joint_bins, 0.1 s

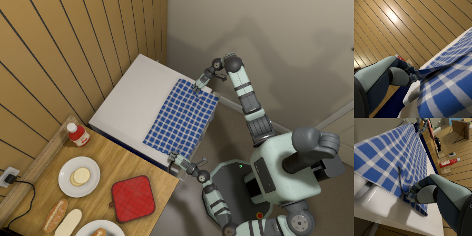R joints 156 62 -90 87 -75 -22 -90, 211 -605 21, 17 -15 -97, 85 52 7, 0, tips 12 36 105, 18 45 106, 3 43 105, -10 43 102. L joints 57 0 78 84 -30 30 -116, 464 -259 25, 41 -63 -66, -51 44 -74, 0, tips 12 -40 103, 19 -45 106, 4 -39 103, -10 -42 102. Torso joints 706. Camera 609 90 1417, -15 -36 -92, -96 28 5

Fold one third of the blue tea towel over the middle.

126 125 128 134 130 131 127 0 128 125 128 128 131 128 127 131 128 128 131 128 128 129 128 130 128 129 128 6 128 132 128 127 125 128 128 125 128 128 126 128 128
